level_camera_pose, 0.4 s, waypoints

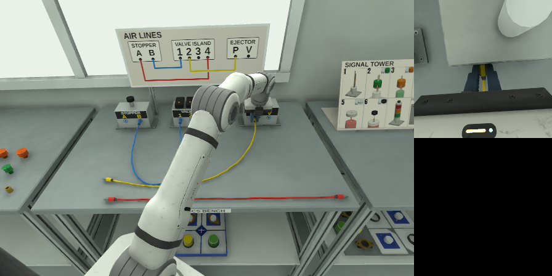R 195 591 834, 0 95 31, 100 0 -1, 13. Base. Camera 648, -2 64 77, 100 4 0
R549648458500595531600500499013 B500500500

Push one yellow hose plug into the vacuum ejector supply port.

R549648458500595531600500499026
